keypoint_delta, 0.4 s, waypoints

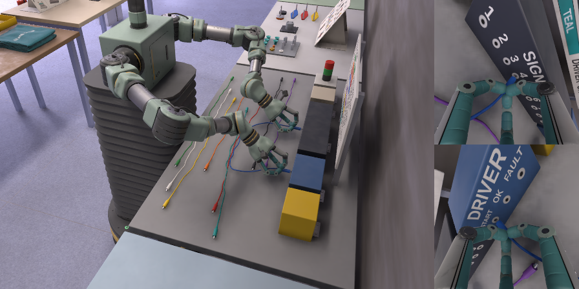R 237 856 935, 70 67 -25, -63 74 22, 1, tips 0 -6 130, 9 4 133, -9 4 133. L 322 854 1188, 75 61 -26, 57 -80 -19, 2, tips 0 7 130, 9 -4 133, -9 -5 132. Base. Camera 896, 0 62 78, 100 -1 0

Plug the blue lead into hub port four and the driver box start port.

R518498494497503501502497499t500505497i487493490m512494490 L518499496498502500503495498t500495497i489505492m510505492 B500500500
